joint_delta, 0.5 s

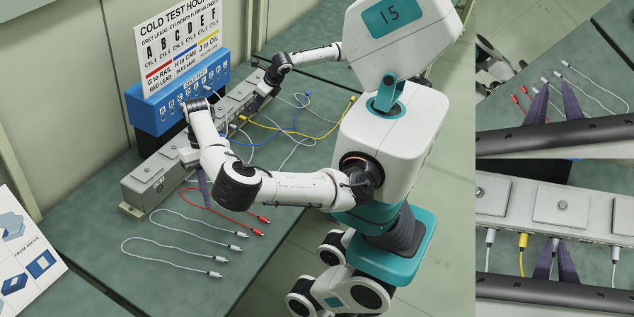R joints 86 43 -90 95 68 -73 55, 591 -216 78, 40 0 -92, 0 -100 1, 13. L joints 129 53 -125 101 -64 105 11, 369 347 201, -32 19 -93, 50 87 0, 27. Torso joints 303. Base. Camera -123 986 1103, 40 -61 -68, -83 -56 1

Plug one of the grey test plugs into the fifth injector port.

R498500501501493505502487 L500500500499500500499500 B500500500
